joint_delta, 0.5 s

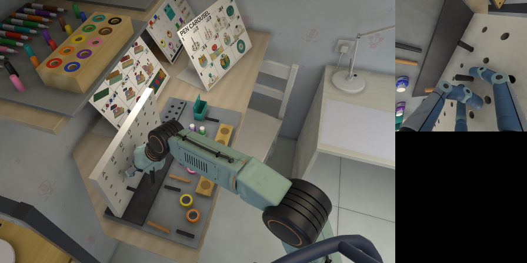R joints 7 8 82 15 50 -26, 596 -22 148, 49 12 -87, 84 19 50, 38, tips 0 28 103, 23 13 146, -23 13 147. Torso joints 117. Camera 155 264 938, 36 -51 -78, -84 -53 -4

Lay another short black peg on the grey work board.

R500500501501499499487t500500500i490494501m510494500
